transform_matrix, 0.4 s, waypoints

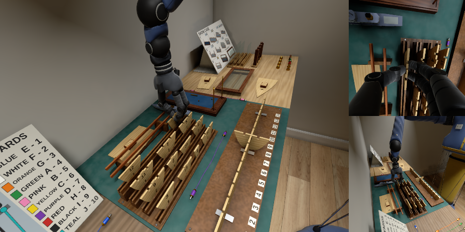R 800 -164 110, -11 3 -99, -97 21 11, 2, tips 0 -14 177, 15 11 179, -15 10 179. Base. Camera 571 337 509, 34 -73 -59, -93 -34 -12
matrix: -0.208 -0.972 -0.105 0.800 -0.978 0.206 0.027 -0.164 -0.005 0.109 -0.994 0.110; gripper: 0.002; thumb: 0.000 -0.014 0.177; index: 0.015 0.011 0.179; middle: -0.015 0.010 0.179
base: 0.000 0.000 0.000

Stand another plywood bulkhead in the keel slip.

matrix: -0.318 -0.943 -0.100 0.793 -0.948 0.316 0.032 -0.161 0.002 0.105 -0.995 0.158; gripper: 0.000; thumb: 0.000 0.013 0.162; index: 0.015 -0.009 0.169; middle: -0.015 -0.010 0.168
base: 0.000 0.000 0.001
